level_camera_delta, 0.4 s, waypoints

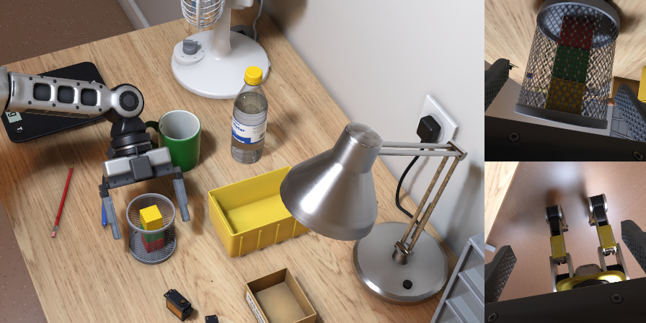R -229 804 288, 0 100 0, -32 0 -95, 110. L -93 1108 825, 27 64 -72, 93 1 36, 110. Camera 1176, 4 75 66, 100 -6 0

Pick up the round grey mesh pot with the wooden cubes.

R500500500 L502506494500500500500
